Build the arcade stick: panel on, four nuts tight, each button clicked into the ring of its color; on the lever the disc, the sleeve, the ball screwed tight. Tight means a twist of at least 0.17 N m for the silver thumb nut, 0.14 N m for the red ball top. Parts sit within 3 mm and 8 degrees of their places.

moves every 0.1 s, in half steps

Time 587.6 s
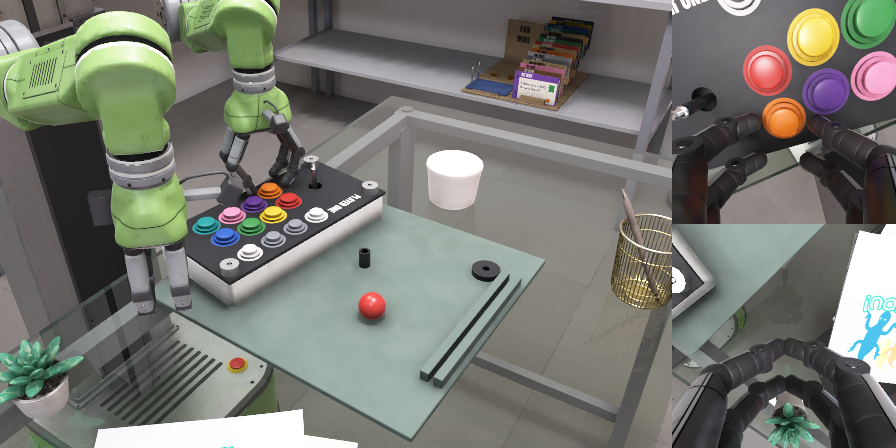C533 R454609383495600498523499403000t518495647i518506647m482506646r482496646e399562435 L470620468502600499411501454038t518527647i518473646m482476646r482524646e434573535

Lm500496501r500504501
L498490501
L498482501t500497500i500502500m500502500r500498500
L498484501t500491500i500508500m500509500r500492500
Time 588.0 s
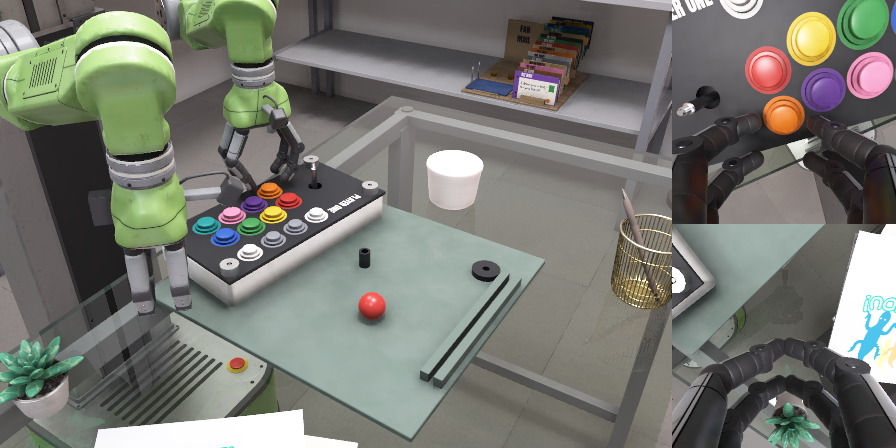C533 R454609383495600498523499403000t518495647i518506647m482506646r482496646e399562435 L470618468502600499411501454036t518526647i518474646m482475646r482525646e435572535

L499492503t500488500i500511500m500512500r500488500
Lt500489500i500511500m500510500r500490500
Lt500495500i500504500m500505500r500495500
L498498501t500495500i500504500m500505500r500495500
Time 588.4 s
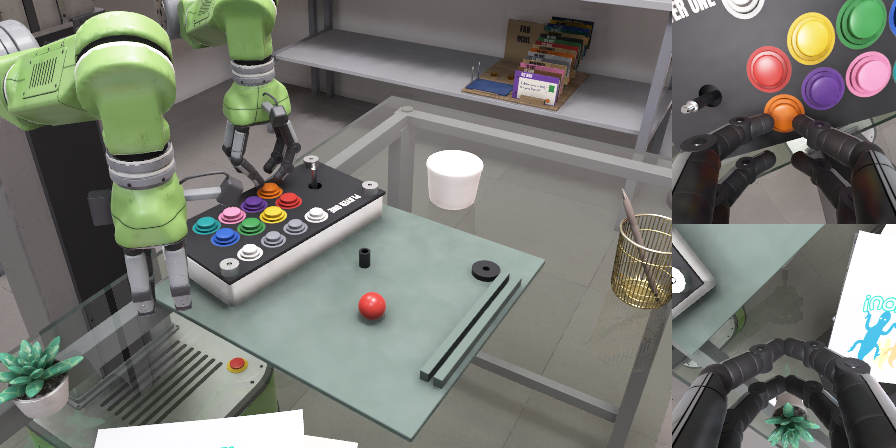C533 R454609383495600498523499403000t518495647i518506647m482506646r482496646e399562435 L470617468502600499411501454014t518514647i518484646m482486647r482514647e435572534

Lt500495500i500504500m500505500r500495500
Lt500495500m500505500r500495500
Lt500495500i500504500m500505500r500495500
Lt500495500i500504500m500505500r500495500
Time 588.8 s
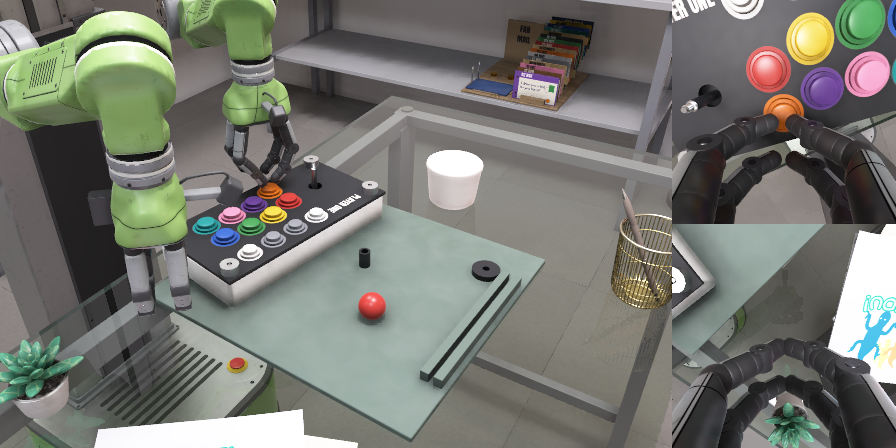C533 R454609383495600498523499403000t518495647i518506647m482506646r482496646e399562435 L470617468502600499411501455003t518508647i518488646m482491647r482509647e435572534

Lt500496500i500504500m500505500r500495500
Li500504500r500496500
L498504501i500504501
L498508501i500505500
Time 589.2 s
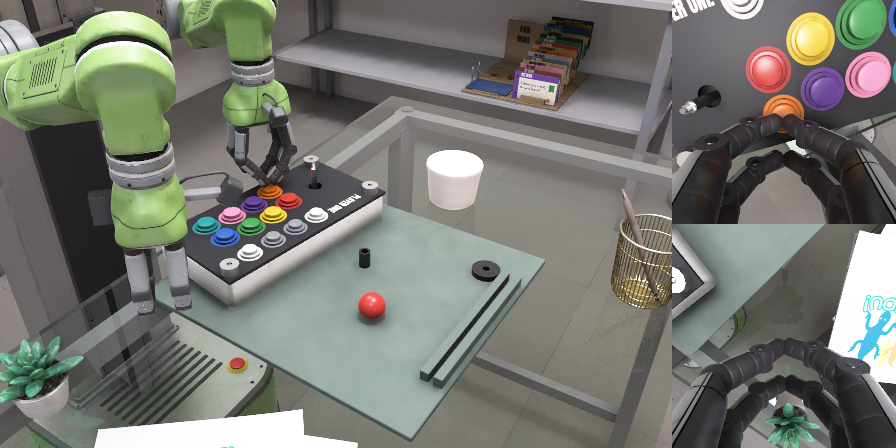C533 R454609383495600498523499403000t518495647i518506647m482506646r482496646e399562435 L470617468502600499411501454000t518505647i518491647m482493648r482507648e435572534

L500510500t500498499i500502499m500504498r500496498
L500514500t500495498i500506497m500509496r500491496
Lt500491495i500511494m500514493r500486493
Lt501490496i500514494m500516493r500484493
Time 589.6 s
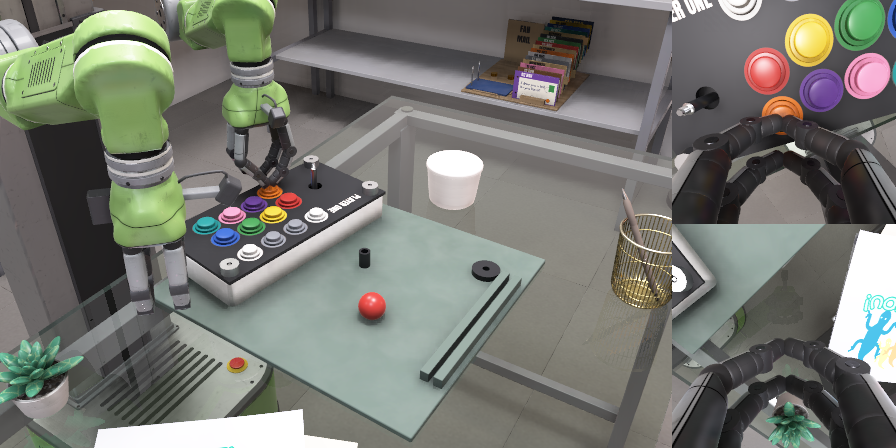C533 R453609383495600498523499403000t518495647i518506647m482506646r482496646e399562435 L469618468502600498411501455000t518504646i518492646m482494647r482506647e435572534

L502512504r500485493
Lm500515493
L502510504e501512497
L502502504
L504490503
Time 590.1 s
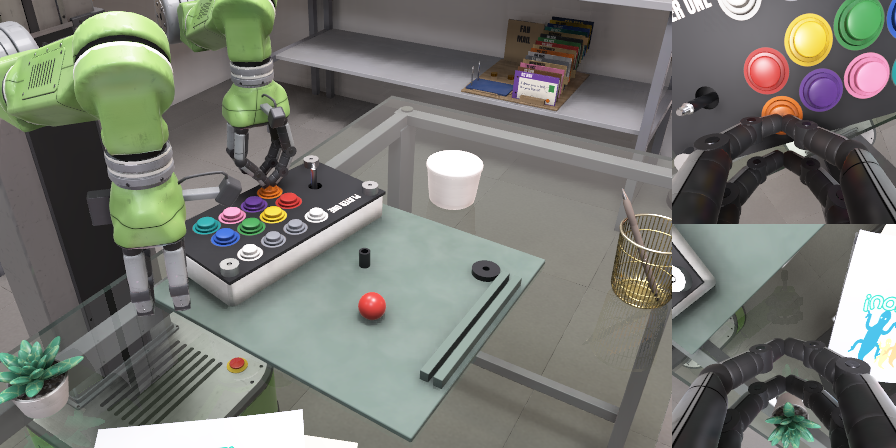C533 R453609383495600498523499403000t518495647i518506647m482506646r482496646e399563435 L469618468502600498411501455000t518504646i518492646m482494647r482505647e435574534

L511468494
L519450485500498500500t500492496i500511495m500513494r500487494
L542452473500494500500t500496497i500508496m500509495r500491495
L565464461500492500500t500500499i500504499m500503498r500497498
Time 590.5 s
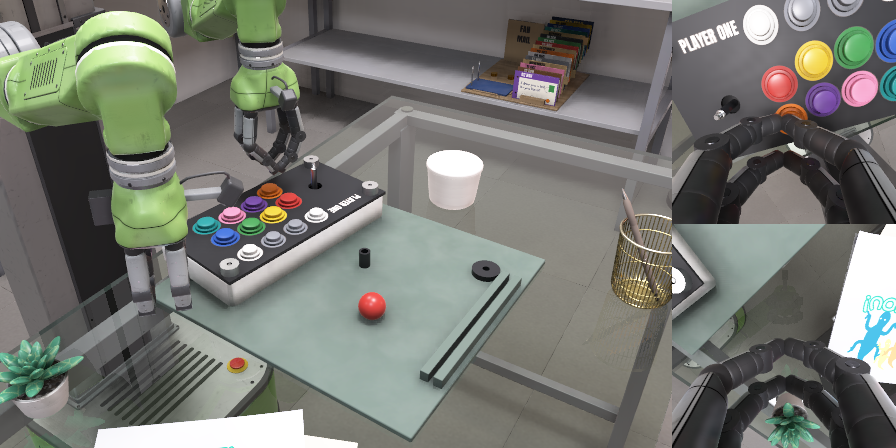C533 R454609383495600498523499403000t518495647i518506647m482506646r482496646e399562435 L475609465502600499412501453000t519504646i518492646m482494647r482506647e438569528

L582478454500492500500t500509500i500495500m500493499r500507499
L591490454500492500500t500504501i500499501m500498500r500503500
L591498454499490498500t500508500i500494500m500493500r500507500
L588504453499490498500t500503500i500497500m500497500r500503500
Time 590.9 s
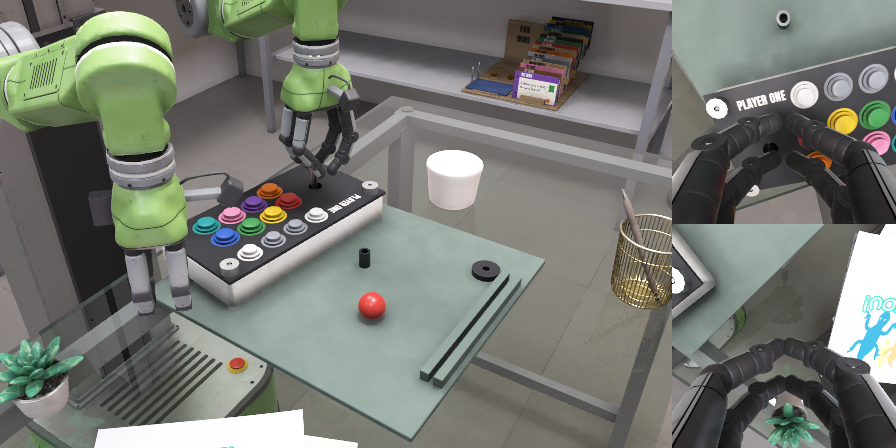C533 R454609383495600498523499403000t518495647i518506647m482506646r482496646e399562435 L494607454501600500415501447004t519510647i518490647m482490647r482510646e450565513

L587510451499490498500t500508500i500492500m500492500r500508500
L590518452498490496500t500502500i500498500m500497500r500503500
L592524451496490497500t500506500i500493500m500493500r500507500
L592530451496492497500t500502500i500497500m500497500r500503500
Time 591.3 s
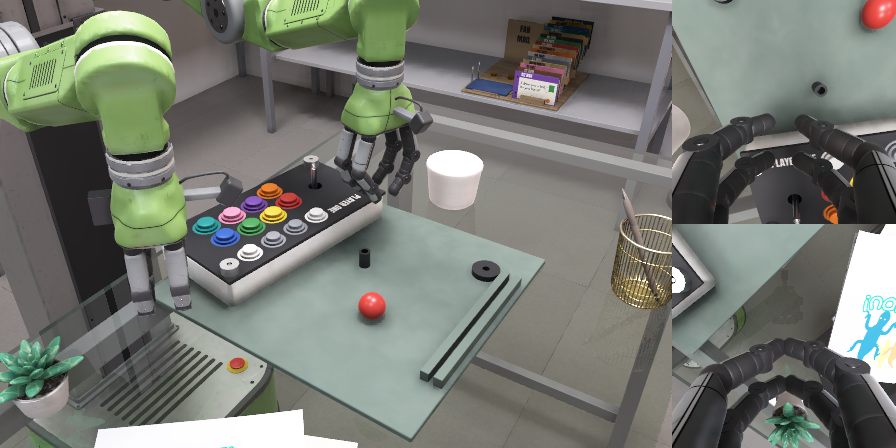C533 R454609383495600498523499403000t518495647i518506647m482506646r482496646e399562435 L514611444500600501420500441016t519516647i518484647m482484646r482516646e465563499

L592530451498492496500t500507500i500492500m500492500r500508500
L586526454496492497500t500502500i500498500m500497500r500503500
L572520461495492496500t500507500i500493500m500493500r500507500
L556518470495494496500t500502500i500498500m500498500r500502500
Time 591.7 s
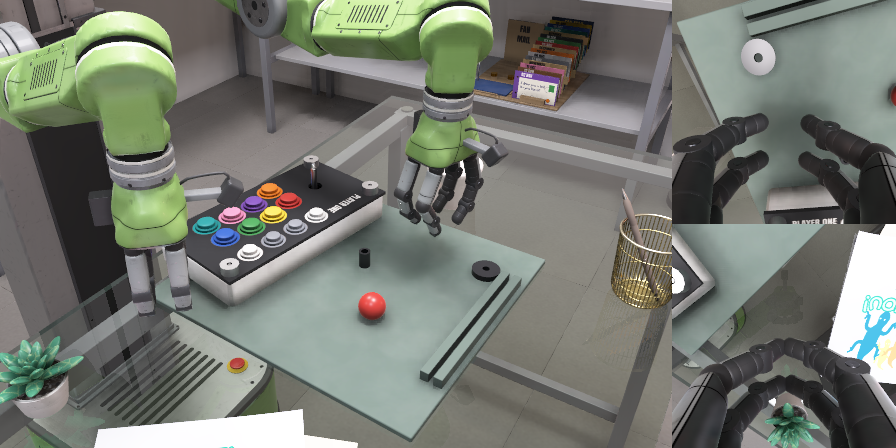C533 R454609383495600498523499403000t518495647i518506647m482506646r482496646e398562435 L533617434500600501423501436027t519522647i518478647m482478646r482522646e480556488

L537514480496496497500t500505500i500495500m500495500r500505500
L520510491
L508506498498498496500i500497500
hold
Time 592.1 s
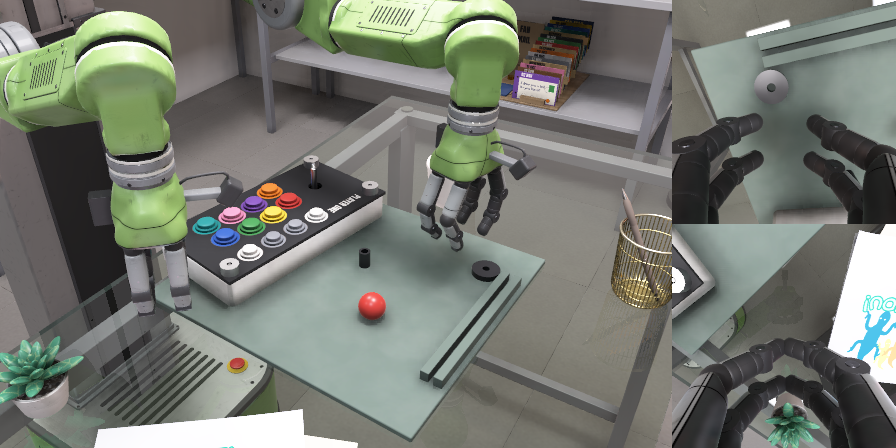C533 R454609383495600498523499403000t518495647i518506647m482506646r482496646e398562435 L539619431501600500425501434037t519527647i518474647m482474647r482526646e484553485

hold
hold
B503500500
B513500500
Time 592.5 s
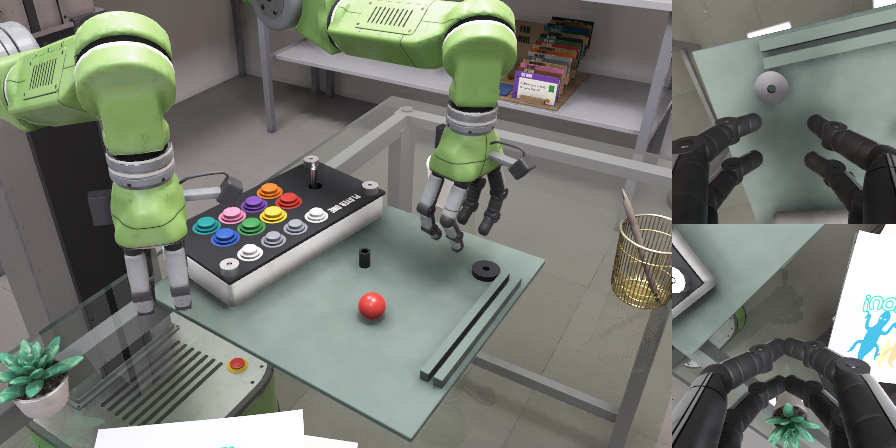C533 R454609383495600498523499403000t518495647i518506647m482506646r482496646e399562435 L539619431502600500425501434037t519527647i518473647m482473647r482527646e484554485

B523500500
B526500500
B520500500
hold
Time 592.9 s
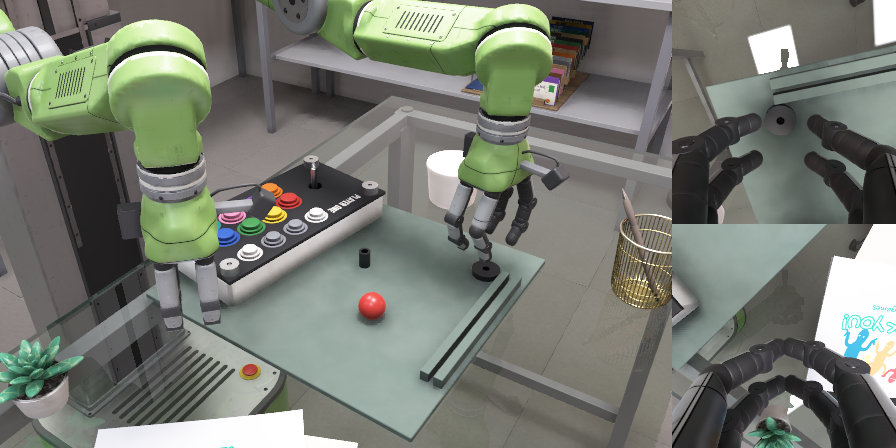C533 R463610377494600498523500403000t518495647i518506647m482506646r482496646e407562429 L548620424501600500425501434037t519527647i518473647m482473647r482527646e493553479

hold
hold
hold
hold
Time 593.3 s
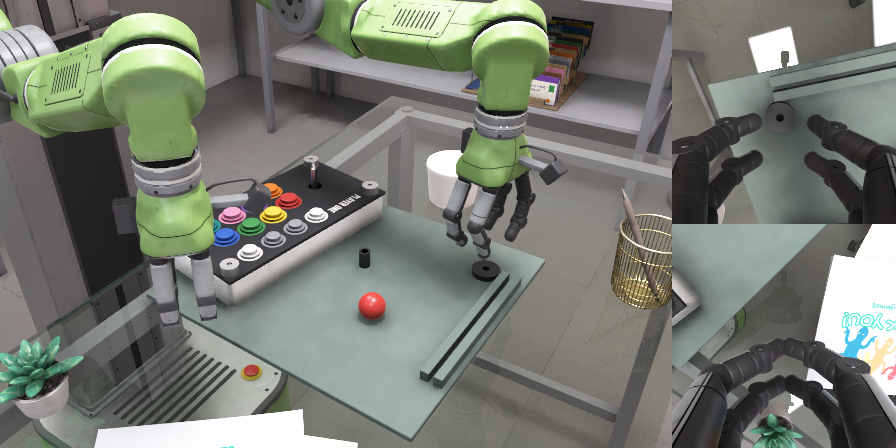C533 R461608378495600498523499403000t518495647i518506647m482506646r482496646e407562430 L546618426502600499425501434037t519527647i518473647m482473647r482527646e492554480

hold
hold
hold
hold
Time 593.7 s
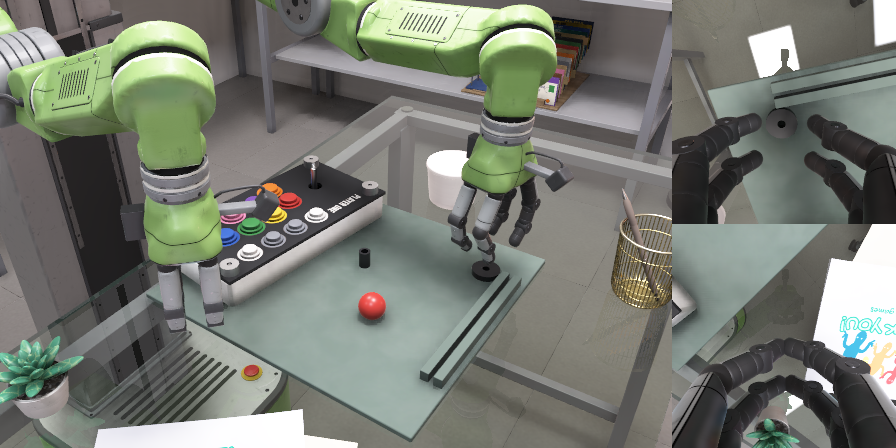C533 R463609377494600498523500403000t518495647i518506647m482506646r482496646e407562429 L548620425502600500425501434037t519527647i518473647m482473647r482527646e493554479

hold
Lt500501500i500499500m500499500r500501500
Lt500510503i500491503m500490503r500509503
Lt500524504i500475504m500474504r500525504
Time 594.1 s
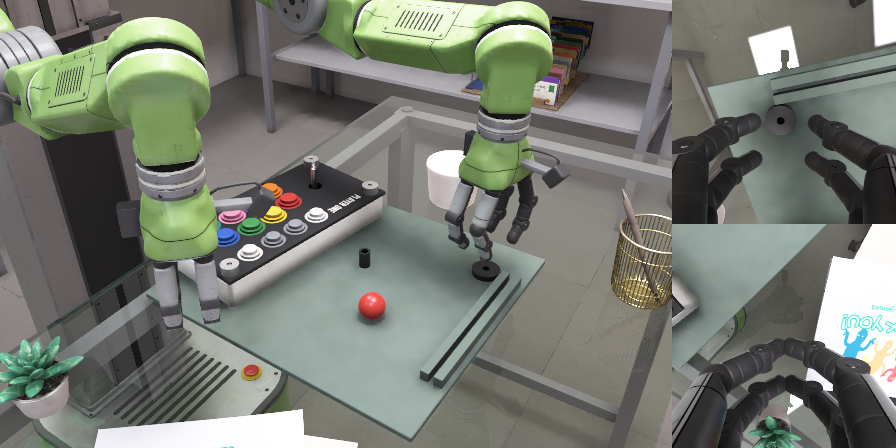C533 R462609378495600498523499403000t518495647i518506647m482506646r482496646e407562429 L547619425502600500425501434042t519529648i518471647m482471647r482529647e493554479

Lt500537501i500464501m500465501r500538501
Lt500534498i500463497m500463497r500537497
Lt500523496i500475496r500525496
Lt500511497r500512497
